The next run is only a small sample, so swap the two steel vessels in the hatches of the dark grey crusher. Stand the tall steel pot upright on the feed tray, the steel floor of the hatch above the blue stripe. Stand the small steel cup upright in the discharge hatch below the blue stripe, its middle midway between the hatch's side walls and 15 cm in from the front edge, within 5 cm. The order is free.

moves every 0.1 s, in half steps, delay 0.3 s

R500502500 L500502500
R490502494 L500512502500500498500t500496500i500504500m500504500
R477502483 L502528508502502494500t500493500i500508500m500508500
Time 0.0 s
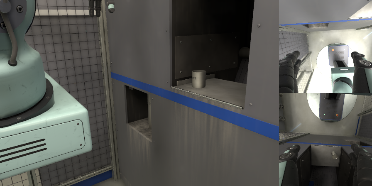C516 R529474413500600500449500586152t500408677i515590678m485590678e487398335 L463479484500600500551500414153t500592677i515409678m485409678e381395454

R461500471 L503552516504502490500t500490500i500510500m500510500
R450496458 L505576522507504484500t500490500i500509500m500509500
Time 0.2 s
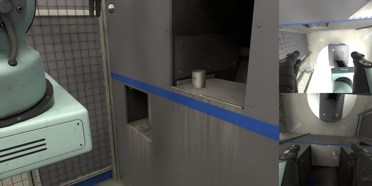C516 R529474412500600500449500586152t500408677i515590678m485590678e487398334 L463480484501600500551500414153t500591677i515411678m485411678e381395454

R448492448 L507594526507504480500t500495502i500503501m500503501
R452490442 L509602530507504478500t500503500i500500499m500500499
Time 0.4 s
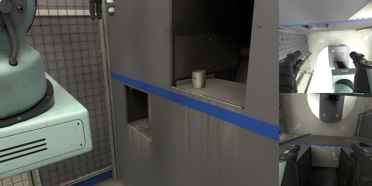C516 R525474409500600500449500586152t500408677i515590678m485590678e485396330 L463485486504600502550499414145t500585677i515418678m485418678e380395454

R462486439 L509606532509504476500t500501499i500502499m500502499
R472482435 L509608532509504476500t500498498
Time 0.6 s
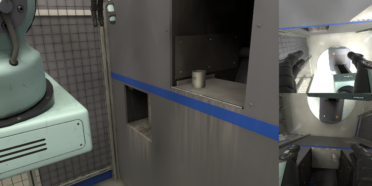C516 R519473404500600500449500586152t500408677i515590678m485590678e481395324 L464494489510599504549498413136t500580677i515422679m485422679e380396455

R481478431 L507606532509504476500t500497499i500501500m500501500
R491476432 L507604532509504476500t500491502i500507502m500507502
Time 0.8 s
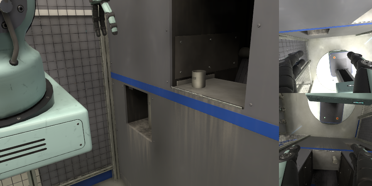C516 R515471398501600501449500586152t500408677i515590678m485590678e477394317 L466505492518598506547497412138t500582677i515422678m485422678e382396456

R498476434 L509604530509504476500t500499500i500500501m500500501
R502474434 L507602530509504476500i500499500m500499500
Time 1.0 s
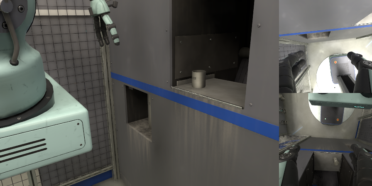C516 R512468390500600501449500586152t500408677i515590678m485590678e474393310 L467516496525596508546495411134t500579676i515423678m485423678e385397460

R506472434 L505602530509504476500
R506472434 L505600528511502474500
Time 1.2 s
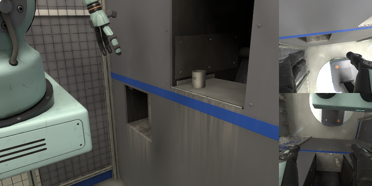C516 R512466383500600501449499586152t500408677i515590678m485590678e471394304 L468527499533594510544494410127t500575678i515426679m485426679e390399464

R508474436 L505600528511502474500
R508474436 L505598526511500474500
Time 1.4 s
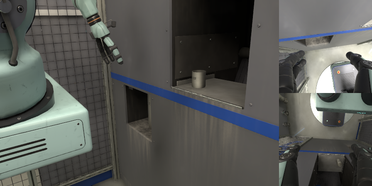C516 R513462374500600501449499586152t500408677i515590678m485590678e468394299 L469540503543590513541493409132t500578676i515424678m485424678e394403471

R508474436 L503598526511500474500
R506478446 L503598524511500474500
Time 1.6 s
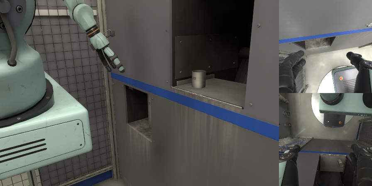C516 R513459369500600501449499586152t500408677i515590678m485590678e465395294 L470547505548586515540493409132t500578676i515423678m485423678e399410480

R505484462 L503596522511500474500
R505490476 L503594522513498474500
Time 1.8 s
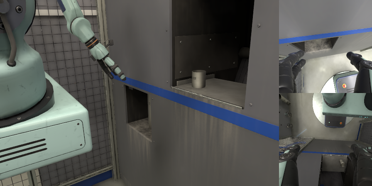C516 R514456363500600501449499586152t500408677i515590678m485590678e462396290 L471557508556581518540493409133t500578676i515423678m485423678e402419490

R502496488 L501592520513498474500
L499590518513498474500e495632568
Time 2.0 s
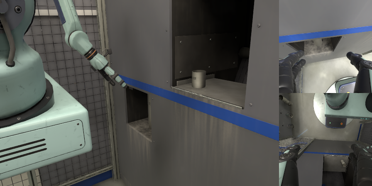C516 R514454358500600501449499586152t500408677i515590678m485590678e461397287 L471569511564574521539493408133t500578676i515423678m485423678e404430500

L499590520515496475500
L501590520515496475500
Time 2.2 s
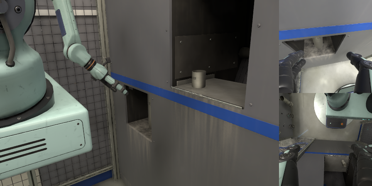C516 R515454356500600501449500586152t500408677i515590678m485590678e460397287 L472578513570567525539493408133t500578676i515423678m485423678e405444508

L501590518515496475500
L507590520515496475500
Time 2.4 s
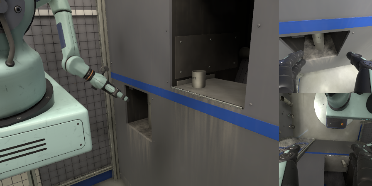C516 R515454357500600500449500586152t500408677i515590678m485590678e460397287 L472585515574561528539494408133t500578676i515423678m485423678e404459515

L515590525517496475500e476646511
L529586531517496477500e480642499
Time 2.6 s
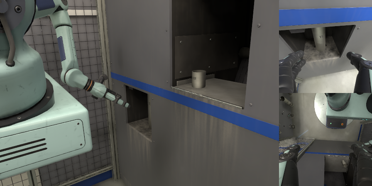C516 R515454357500600500449500586152t500408677i515590678m485590678e460397287 L472596517580551532540496408133t500578676i515423678m485423678e401474519

L551576540515494479500
L570560547513494480500
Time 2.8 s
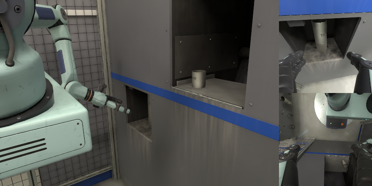C516 R515454357500600500449500586152t500408677i515590678m485590678e460397287 L475605520584541536541497409133t500578676i515423678m485423678e398490520

L580542545511496484500
L577526541506496490500
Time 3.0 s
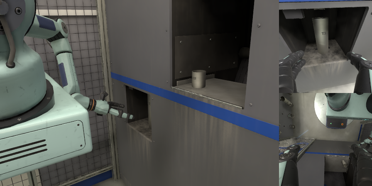C516 R515453357500600500449500586152t500408677i515590678m485590678e460397287 L479610524585535539542499409133t500578676i515423678m485423678e397504519

L559516530504496494500
L535510519
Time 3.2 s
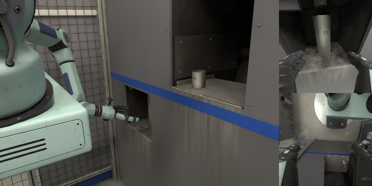C516 R515454357500600500449500586152t500408677i515590678m485590678e460397287 L487615529587528541543499410133t500578676i515423678m485423678e401513517

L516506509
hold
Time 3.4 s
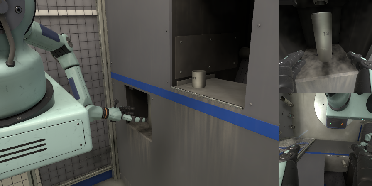C516 R515454357500600500449500586152t500408677i515590678m485590678e460397287 L494616532587525542544500410133t500578676i515423678m485423678e404517516

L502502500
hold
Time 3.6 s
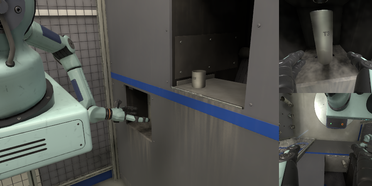C516 R515454357500600500449500586152t500408677i515590678m485590678e460397287 L496617533587525543544500410133t500578676i515423678m485423678e405518515

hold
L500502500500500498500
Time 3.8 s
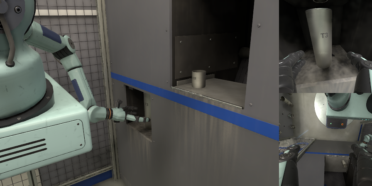C516 R515454357500600500449500586152t500408677i515590678m485590678e460397287 L496617533587525543544500410133t500578676i515423678m485423678e405518515

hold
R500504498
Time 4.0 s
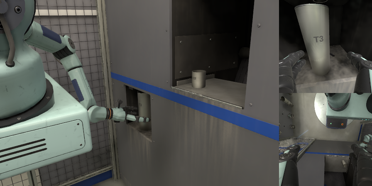C516 R515454357500600500449500586152t500408677i515590678m485590678e460397287 L496617533587525543544500410133t500578676i515423678m485423678e405518515

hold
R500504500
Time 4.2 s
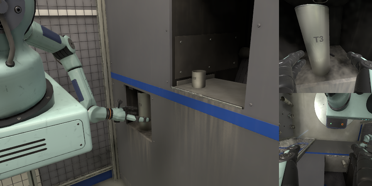C516 R515454357500600500449500586152t500408677i515590678m485590678e460397287 L496617533587524543544500410133t500578676i515423678m485423678e405518515

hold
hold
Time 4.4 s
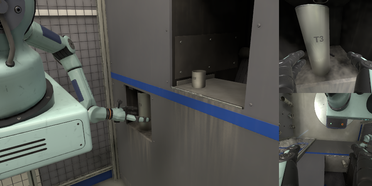C516 R515454356500600500449500586152t500408677i515590678m485590678e460397287 L496617533587524543544500410133t500578676i515423678m485423678e405518515

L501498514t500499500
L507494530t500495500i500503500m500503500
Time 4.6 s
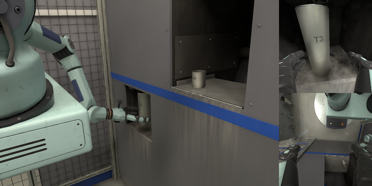C516 R515454357500600500449500586152t500408677i515590678m485590678e460397287 L496617533587524543544500410133t500578676i515423678m485423678e405518515

L518496545t500492500i500507500m500507500
L530502547t500490500i500510500m500510500e526484499
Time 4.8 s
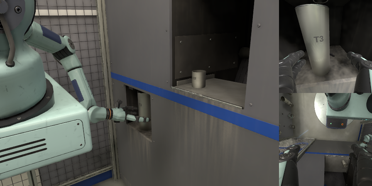C516 R515454357500600500449500586152t500408677i515590678m485590678e460397287 L496616534587524543544499410132t500578676i515423678m485423678e405518515

L533504537t500491500i500511500m500511500e528492497
L529506521t500502501i500501500m500501500e526496495
